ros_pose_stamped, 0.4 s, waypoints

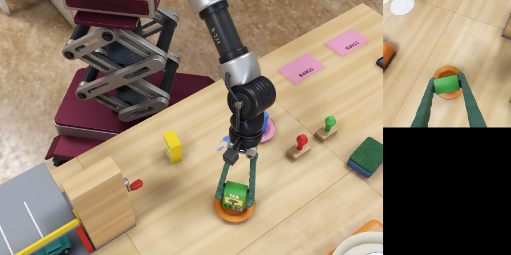R 457 -608 51, -3 -34 -94, -99 11 -1, 53. Camera 456 -1088 925, -12 60 -79, 99 17 -2
pose: {position: {x: 0.4572, y: -0.6081, z: 0.0508}, orientation: {x: 0.655, y: -0.735, z: 0.120, w: 0.128}}
gripper: {position: 0.0531}

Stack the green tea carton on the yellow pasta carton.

pose: {position: {x: 0.4560, y: -0.6072, z: 0.0649}, orientation: {x: 0.655, y: -0.735, z: 0.120, w: 0.128}}
gripper: {position: 0.0510}
